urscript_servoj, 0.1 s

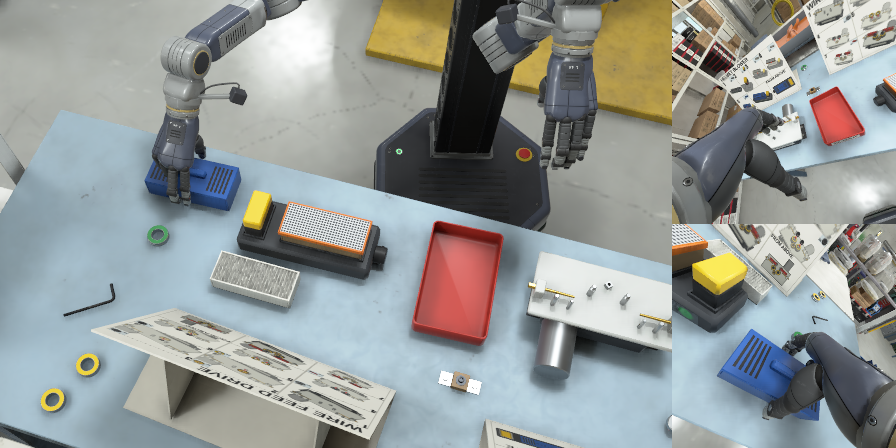R joints 91 64 -62 73 66 -71 -17, 428 -617 898, 0 0 -100, 97 -23 0, 92, tips 15 -7 124, 24 100 125, 6 100 126, -10 40 66, -21 40 59. L joints -56 80 27 90 -59 -115 -8, 476 -4 1141, 0 0 -100, -100 0 0, 96, tips 15 12 123, 21 -106 124, 4 -106 125, -13 -107 122, -28 -104 102. Torso joints 530. Camera 1210 -299 2165, -48 -3 -88, -4 100 -1
servoj([1.5922, 1.1257, -1.0796, 1.2735, 1.1594, -1.2349, -0.2902]) # right
rq_move(12) # right
set_thumb([0.015, -0.007, 0.124]) # right
set_index([0.024, 0.100, 0.125]) # right
set_middle([0.006, 0.100, 0.126]) # right
set_ring([-0.010, 0.040, 0.066]) # right
set_little([-0.021, 0.040, 0.059]) # right
servoj([-0.9849, 1.3981, 0.4634, 1.5703, -1.0301, -2.0141, -0.1320]) # left
rq_move(0) # left
set_thumb([0.015, 0.012, 0.123]) # left
set_index([0.021, -0.106, 0.124]) # left
set_middle([0.004, -0.106, 0.125]) # left
set_ring([-0.013, -0.107, 0.122]) # left
set_little([-0.028, -0.104, 0.102]) # left
set_torso([0.530])

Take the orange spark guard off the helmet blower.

servoj([1.5866, 1.1561, -1.0586, 1.2833, 1.1722, -1.2693, -0.2728]) # right
set_thumb([0.015, -0.006, 0.124]) # right
set_middle([0.007, 0.100, 0.126]) # right
